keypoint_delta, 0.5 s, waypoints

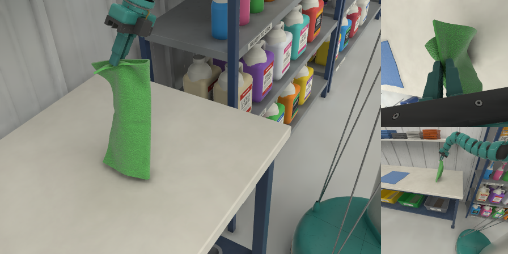R -193 480 861, -44 86 -26, 48 46 75, 7. Camera 769, -3 62 78, 100 5 0

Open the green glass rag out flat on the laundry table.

R551630600562537538562520534
